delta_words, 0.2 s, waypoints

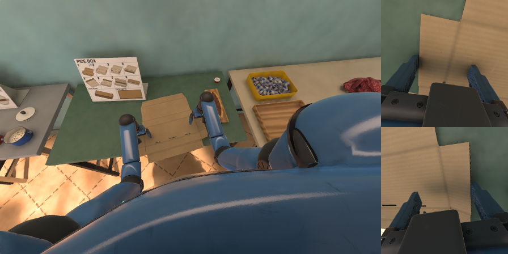R 46 753 454, -18 98 -6, 94 19 29, 94. L -324 785 342, 1 100 1, 96 -2 29, 93. Base. Camera 799, 0 88 48, 100 0 0

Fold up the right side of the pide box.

R left 8 up 7 near 2 tipnear 1 tipleft 2 L right 1 down 3 tipaway 0 open 1 B500500500
